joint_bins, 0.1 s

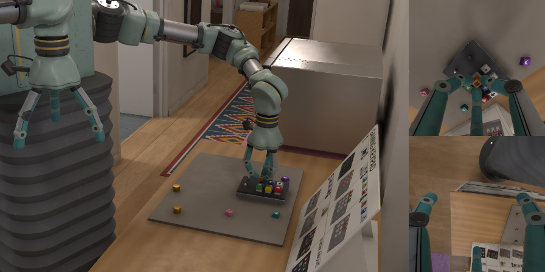R joints 109 39 -89 130 -106 110 146, 353 -144 320, 0 0 -100, 0 100 0, 142, tips 0 -82 147, 71 41 147, -71 41 147. L joints 66 64 -83 96 -130 91 106, 461 410 63, 0 0 -100, -18 98 0, 15, tips 0 15 146, 13 -8 146, -14 -8 146. Torso joints 502. Base. Camera 1136 -648 690, -59 71 -38, 76 65 4

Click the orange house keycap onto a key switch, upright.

128 128 128 128 128 128 128 255 128 128 128 128 128 128 128 128 128 127 128 128 128 128 127 129 1 128 128 128 128 128 128 128 128 128 128 128 128 128
